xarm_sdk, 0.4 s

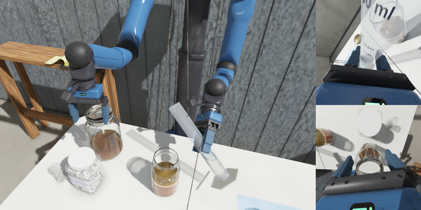R 680 -216 234, 11 2 -99, 22 -98 1, 94. L 642 160 165, 83 -4 -56, -50 -50 -71, 45. Camera 1124 156 710, -75 -23 -62, -29 96 0
right.set_servo_cartesian([679.7, -215.9, 233.6, 179.5, -6.3, 12.8])
right.set_gripper_position(850)
left.set_servo_cartesian([641.7, 159.6, 164.9, -128.3, -25.6, -74.0])
left.set_gripper_position(408)

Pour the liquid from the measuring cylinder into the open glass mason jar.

right.set_servo_cartesian([679.6, -216.1, 233.6, 179.5, -6.3, 12.8])
left.set_servo_cartesian([680.5, 200.4, 162.9, -121.0, -16.6, -65.0])
left.set_gripper_position(322)
